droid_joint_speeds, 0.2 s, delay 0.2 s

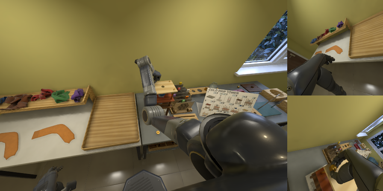R joints -3 58 18 61 -47 -94 50, 626 -369 388, 1 1 -100, 29 -96 -1, 15, tips 14 31 124, 24 62 125, 5 60 125, -10 41 57, -22 41 52. L joints 69 -40 -16 133 22 -62 -48, 298 297 254, 13 4 -99, -95 -28 -13, 96, tips 15 12 123, 21 -106 124, 4 -106 125, -13 -107 122, -28 -104 102. Torso joints 760. Base. Head -26 46. Camera 106 -36 863, 63 -30 -72, -44 -90 0

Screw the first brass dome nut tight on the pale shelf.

[0.19, 0.69, 0.17, -1.38, -0.17, -0.36, 1.58, 1.00, 0.000, 0.000, 0.000, 0.000, 0.000, 0.000, 0.000, 0.000, 0.000, -0.005, 0.009, -0.003, 0.000, 0.000, 0.000, 0.00, 0.00, 0.00, 0.00, 0.00, 0.00, 0.00, 0.00, 0.000, 0.000, 0.000, 0.000, 0.000, 0.000, 0.000, 0.000, 0.000, 0.000, 0.000, 0.000, 0.000, 0.000, 0.000, 0.000, 0.000, 0.000, 0.00, 0.00, 0.00]
